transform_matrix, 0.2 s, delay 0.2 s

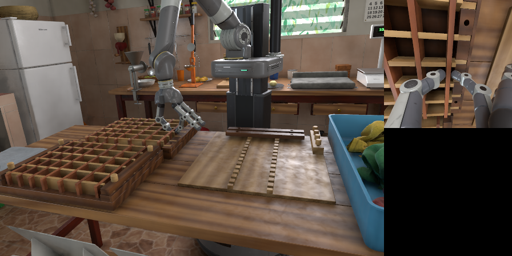R 498 -80 68, -2 8 -100, -27 96 8, 12, tips 0 -18 176, 30 123 159, 0 18 178, -30 122 160. Base. Camera 1355 626 418, -78 -55 -30, -56 82 -6
matrix: -0.963 -0.270 -0.019 0.498 -0.271 0.960 0.075 -0.080 -0.002 0.077 -0.997 0.068; gripper: 0.012; thumb: 0.000 -0.018 0.176; index: 0.030 0.123 0.159; middle: 0.000 0.018 0.178; ring: -0.030 0.122 0.160
base: 0.000 0.000 0.000

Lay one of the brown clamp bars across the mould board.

matrix: -0.962 -0.271 -0.011 0.497 -0.271 0.961 0.044 -0.080 -0.001 0.046 -0.999 0.104; gripper: 0.015; thumb: 0.000 -0.020 0.176; index: 0.030 0.125 0.157; ring: -0.030 0.124 0.158
